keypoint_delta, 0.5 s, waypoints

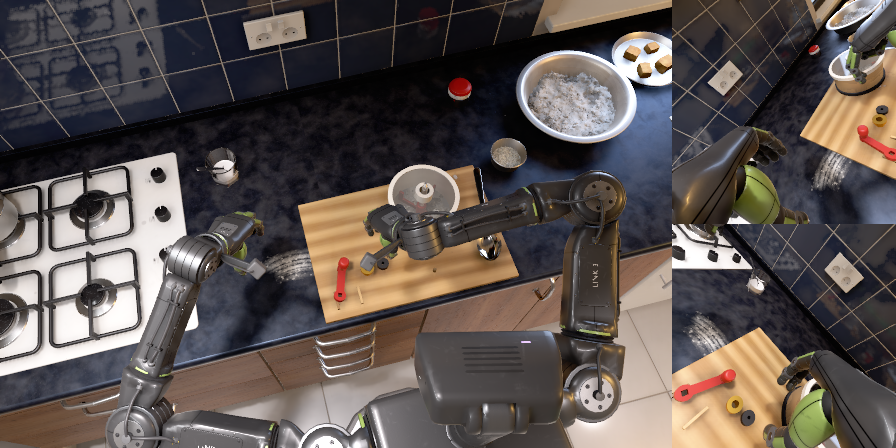R 52 1093 505, 1 100 0, -49 0 87, 50, tips 15 14 124, 24 79 126, 6 79 125, -10 40 66, -21 39 60. L -219 1023 459, 5 100 2, -28 3 -96, 73, tips 15 -2 125, 21 -90 125, 4 -91 125, -13 -91 121, -28 -90 109. Base. Camera 1263, -4 89 45, 100 4 0

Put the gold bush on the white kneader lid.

R469556491496501504501501496t499502500i500499500m500498500r500501500l500500500 L500501501501499503498500495t500500499i500500500m500500500r500500500l500500500 B500500500
